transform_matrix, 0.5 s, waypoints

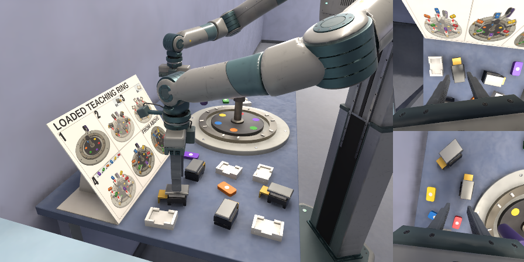R 611 -325 79, 0 0 -100, -94 35 0, 54. L 667 234 75, 0 0 -100, -22 -98 0, 54. Base. Camera 730 850 546, -16 -87 -46, -98 17 1
right matrix: -0.350 -0.937 -0.004 0.611 -0.937 0.350 0.002 -0.325 0.000 0.005 -1.000 0.079; gripper: 0.054
left matrix: 0.976 -0.217 0.002 0.667 -0.217 -0.976 -0.002 0.234 0.003 0.002 -1.000 0.075; gripper: 0.054
base: 0.000 0.000 0.000

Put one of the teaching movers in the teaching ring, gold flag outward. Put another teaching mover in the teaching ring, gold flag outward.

right matrix: -0.342 -0.940 -0.004 0.575 -0.940 0.342 0.001 -0.366 0.000 0.004 -1.000 0.091
left matrix: 0.976 -0.216 0.002 0.667 -0.216 -0.976 -0.003 0.234 0.003 0.002 -1.000 0.076
